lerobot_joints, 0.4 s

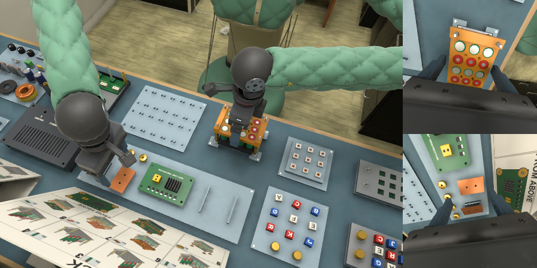R joints 116 18 -126 72 -57 73 -49, 948 -86 72, 0 0 -100, 100 1 0, 78. L joints 99 45 -92 111 96 -92 156, 722 157 63, 0 0 -100, -100 1 0, 96. Torso joints 454. Base. Camera 1134 222 698, -47 -21 -86, -38 93 -1
{"right_j1.pos": 116.0, "right_j2.pos": 18.3, "right_j3.pos": -126.2, "right_j4.pos": 72.2, "right_j5.pos": -57.3, "right_j6.pos": 73.5, "right_j7.pos": -49.3, "right_grip.pos": 70, "left_j1.pos": 98.5, "left_j2.pos": 45.0, "left_j3.pos": -91.5, "left_j4.pos": 111.1, "left_j5.pos": 96.5, "left_j6.pos": -91.5, "left_j7.pos": 155.9, "left_grip.pos": 88, "t1.pos": 453.6, "forward.pos": 0.0, "left.pos": 0.0, "turn_left.pos": 0.0}

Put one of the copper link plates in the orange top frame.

{"right_j1.pos": 115.6, "right_j2.pos": 18.4, "right_j3.pos": -126.4, "right_j4.pos": 72.4, "right_j5.pos": -57.6, "right_j6.pos": 72.9, "right_j7.pos": -49.1, "right_grip.pos": 70, "left_j1.pos": 99.5, "left_j2.pos": 44.9, "left_j3.pos": -91.0, "left_j4.pos": 110.9, "left_j5.pos": 97.5, "left_j6.pos": -92.5, "left_j7.pos": 155.8, "left_grip.pos": 88, "t1.pos": 461.5, "forward.pos": -0.1, "left.pos": 0.1, "turn_left.pos": 0.0}
